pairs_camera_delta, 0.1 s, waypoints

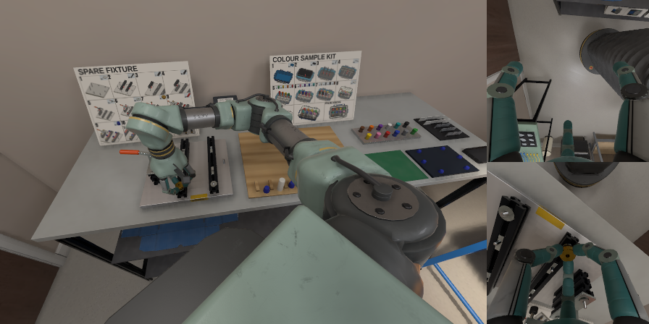R -202 71 577, 0 66 76, -97 18 -16, 18, tips 0 -17 145, 15 9 145, -14 9 145. L -436 222 109, 0 66 75, 73 -51 45, 142, tips 0 82 147, 71 -41 147, -71 -41 147. Base. Head -43 49. Camera 552, 0 -66 -75

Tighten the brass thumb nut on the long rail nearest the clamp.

R: position x=+1 y=+0 z=+0 grip=-14 thumb thumb_x=+0 thumb_y=+6 thumb_z=-3 index index_x=-8 index_y=-5 index_z=-4 middle middle_x=+8 middle_y=-6 middle_z=-4 | L: position x=+0 y=+0 z=+0 rotation rx=+0.0 ry=-0.1 rz=+0.1 | base forward=+0 left=+0 turn_left=+0.0 | head pan=+0.5 tilt=+0.0
